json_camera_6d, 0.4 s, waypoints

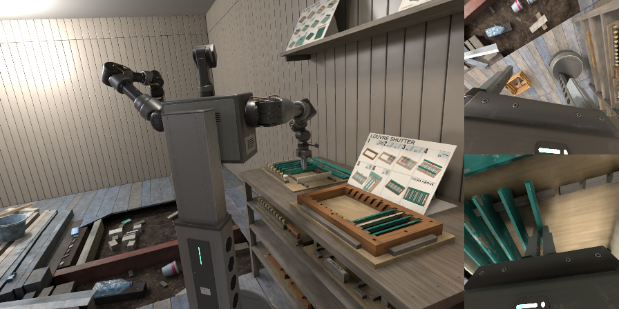R 454 82 1650, 10 97 24, 25 20 -95, 7. L -428 -177 1602, 11 97 24, 91 0 -41, 110. Base. Camera 560, -11 -97 -24
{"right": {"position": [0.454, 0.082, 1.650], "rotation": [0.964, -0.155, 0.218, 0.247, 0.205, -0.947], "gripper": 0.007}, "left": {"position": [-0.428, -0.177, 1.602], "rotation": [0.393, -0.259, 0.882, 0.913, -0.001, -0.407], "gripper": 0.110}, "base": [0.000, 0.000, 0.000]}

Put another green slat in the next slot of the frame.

{"right": {"position": [0.448, 0.024, 1.628], "rotation": [0.963, -0.156, 0.217, 0.247, 0.206, -0.947], "gripper": 0.000}, "left": {"position": [-0.428, -0.176, 1.602], "rotation": [0.393, -0.258, 0.883, 0.914, -0.001, -0.407], "gripper": 0.110}, "base": [0.000, 0.000, 0.000]}
